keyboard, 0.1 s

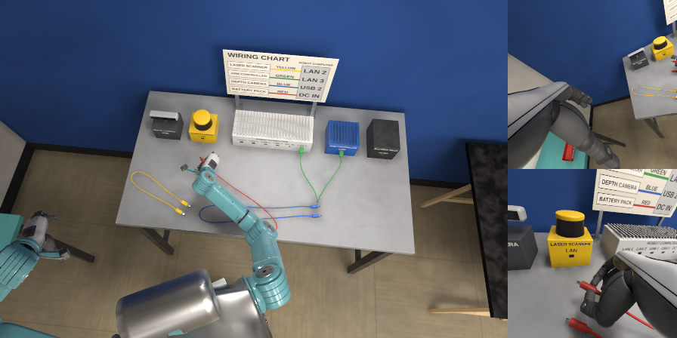R -201 1390 636, -42 84 34, 63 0 78, 2, tips 18 34 106, 18 58 107, 7 44 66. L -512 945 212, 0 100 0, 41 0 -91, 96, tips 15 12 123, 21 -106 124, 4 -106 125. Base. Camera 1434, 1 92 40, 100 -1 0

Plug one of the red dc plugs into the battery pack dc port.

R> x2 B 0 -1 0.0
